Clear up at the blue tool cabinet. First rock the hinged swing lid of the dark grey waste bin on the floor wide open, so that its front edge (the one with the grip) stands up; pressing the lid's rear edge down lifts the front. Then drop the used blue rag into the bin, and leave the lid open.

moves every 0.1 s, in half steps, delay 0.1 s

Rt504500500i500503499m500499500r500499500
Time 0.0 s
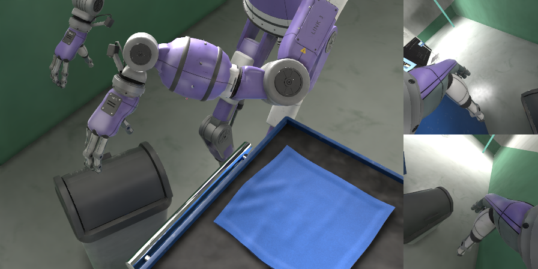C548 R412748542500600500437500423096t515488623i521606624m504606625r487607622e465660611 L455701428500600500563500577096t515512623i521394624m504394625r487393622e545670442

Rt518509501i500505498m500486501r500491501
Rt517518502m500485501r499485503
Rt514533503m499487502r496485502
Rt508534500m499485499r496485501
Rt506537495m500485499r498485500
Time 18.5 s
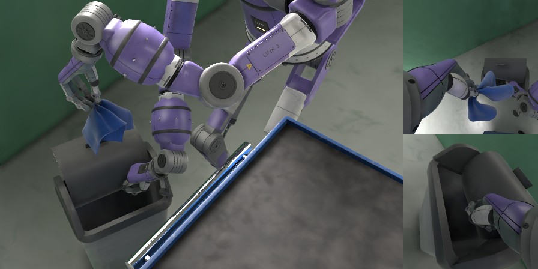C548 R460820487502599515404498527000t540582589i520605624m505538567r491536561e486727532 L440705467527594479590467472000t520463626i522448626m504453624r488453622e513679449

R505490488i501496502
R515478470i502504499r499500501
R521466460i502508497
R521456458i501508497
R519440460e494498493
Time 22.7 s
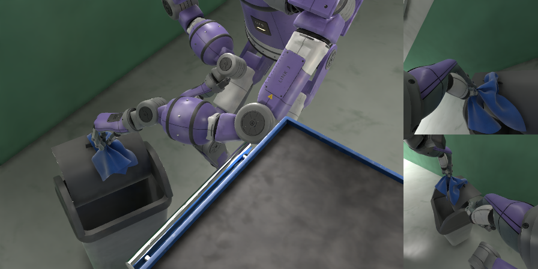C548 R496776515488588454405503530000t540582589i522608623m505538567r491536562e490718592 L438771490471596501592528474000t520462625i522446627m504452625r488453622e539711453

L507574486
L510566481
L514554474
L517548469
L517546469
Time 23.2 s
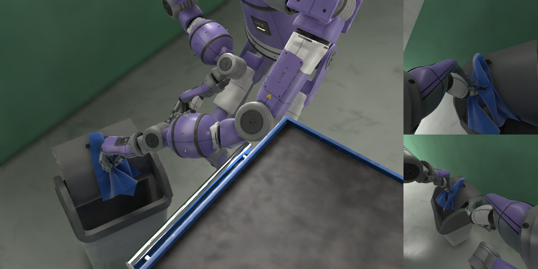C548 R496776515488588454405503530000t540582589i522608623m505538567r491536562e490718592 L441789485471596501592528474000t520462625i522446627m504452625r488453622e539714458

L514540474
L510528481
L505516488
L503506495
hold
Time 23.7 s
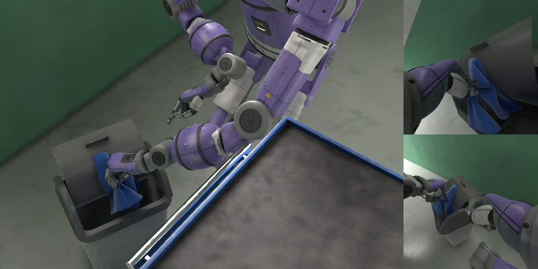C548 R496776515488588454405503530000t540582589i522608623m505538567r491536562e490718592 L444797480471596501592528474000t520462625i522446627m504452625r488453622e539715459

hold
hold
hold
hold
hold
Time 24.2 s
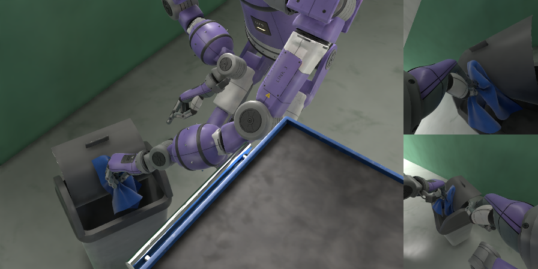C548 R496776515488588454405503530000t540582589i522608623m505538567r491536562e490718592 L444797480471596501592528474000t520462625i522446627m504452625r488453622e539715459

hold
hold
hold
hold
hold
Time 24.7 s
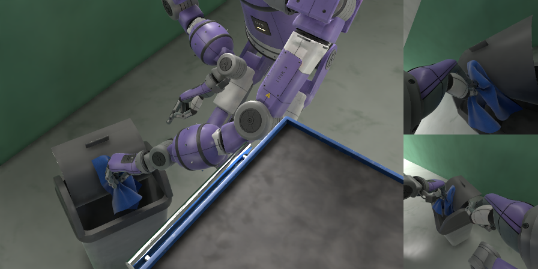C548 R496776515488588454405503530000t540582589i522608623m505538567r491536562e490718592 L444797480471596501592528474000t520462625i522446627m504452625r488453622e539715459

hold
hold
hold
hold
hold
Re491500496
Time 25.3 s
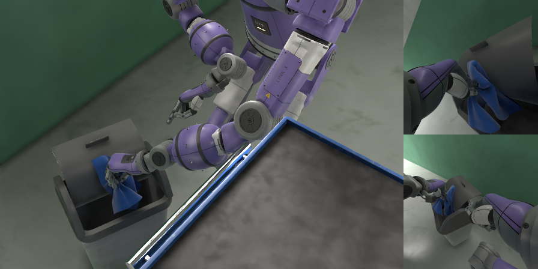C548 R496776515488588454405503530000t540582589i522608623m505538567r491536562e490718592 L444797480471596501592528474000t520462625i522446627m504452625r488453622e539715459

Re478504487
Re471506482
R500492500t494463529i499476503m500510538r498507537 L500498500t500467484i497521491m500505497r499496501
R500474500t480431536i499482503m499547558r497553560 L501496496t497492496i499500499m499487501r498482502
R500464502t480432530i500492501m500555551r498558552e510492516 L501494494t495521500i499474501m500468502r499464502
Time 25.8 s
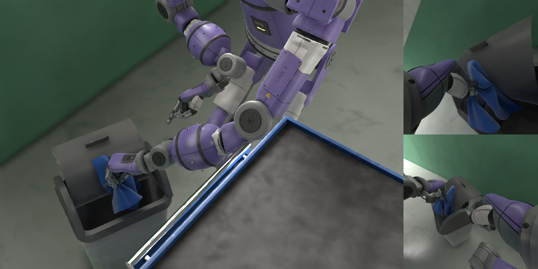C548 R496775515488588454405503530000t539566605i521596626m504538588r488534583e486719590 L444797480471596501592528474000t519462625i522446627m504451625r487451623e539715458

R499458502t480442510i500508499m501549522r499555522e503492514 L500494492t496532500i500468499m500465501r500468500
R500460502t490466500i500511499m499527504r498524502e487498499 L499492494t497537499i499474498m501475499r501481498
R500464498498500500500t495478498i500508499m499519500r499518500e474502488 L499492494t499520498i500485497m500487498r502491498
R500476498t498488497i500507498e478504487 L490488492502496501500t500507499i500495499r501494498
R500490500t499494499i500504499m499506499 L471482488505490503500
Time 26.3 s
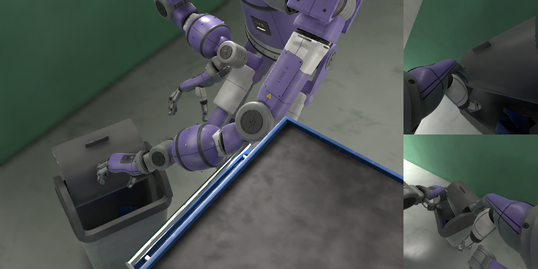C548 R496765516488588454405503530092t516493624i521602625m505600626r488599622e484718591 L444795478471596501592528474065t515495624i521414626m504414625r487416623e539714457

R500498500 L454466486509484504500t500499500
L446442482511476504500t500499500r500499500
L448424479513472501500
L451412483514470499500e489486490
L458416487514472497500e485478481
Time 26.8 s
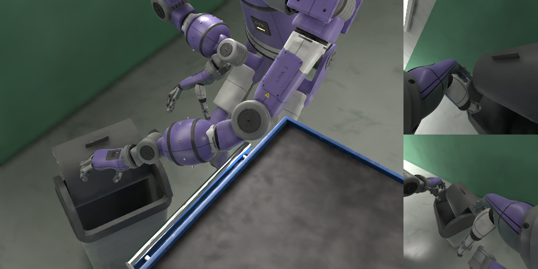C548 R496764516488588453405503530096t515487623i521606624m504606626r487606622e483718590 L432783474469595504595532492068t515495624i521412626m504412625r487412622e536713457

L469426491512476497500e487478480
L480442494508482500500e490482484
L485456495506486501500e489482486
L489474498504492499500e489486490
Le493492496
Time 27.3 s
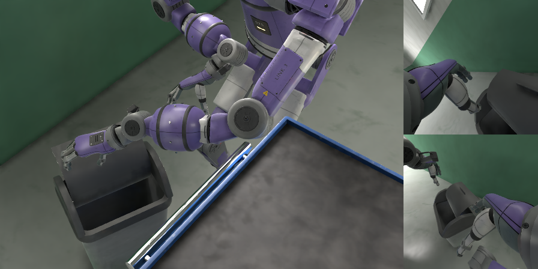C548 R496764516488588453405503530096t515488623i521606624m504606626r487606622e483718590 L425765472469595507594530515068t515495624i521412626m504412625r487412622e533707453

L498498500
hold
hold
hold
hold
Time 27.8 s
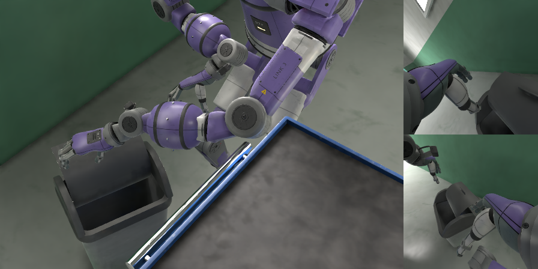C548 R496764516488588453405503530096t515488623i521606624m504606626r487606622e483718590 L424764472469595507594529516068t515495624i521412626m504412625r487412622e532706452

hold
hold
hold
hold
hold
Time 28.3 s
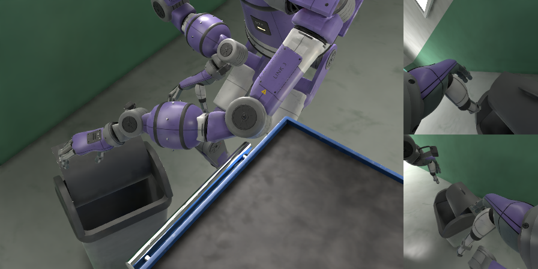C548 R496764516488588453405503530096t515488623i521606624m504606626r487606622e483718590 L424764472469595507594529516068t515495624i521412626m504412625r487412622e532706452

done
